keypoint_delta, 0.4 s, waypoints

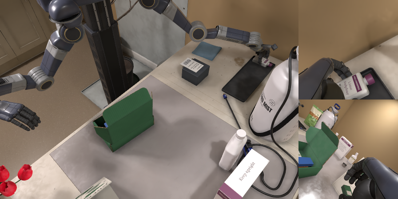R -502 718 508, 45 88 -13, 85 -47 -24, 31, tips 15 24 125, 21 70 126, 4 69 125, -13 70 121, -28 72 109. L 632 942 1066, 19 98 -10, -67 6 -74, 47, tips 15 -17 124, 24 -78 125, 6 -79 125, -10 -40 61, -21 -40 55. Base. Camera 1719, -5 76 64, 100 6 0

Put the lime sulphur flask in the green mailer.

R499501500498501500505496498t501500500i500500500l500500500 L501474500508499510489500490t502477495i499515498m499511498r500499496l500499497 B500500500
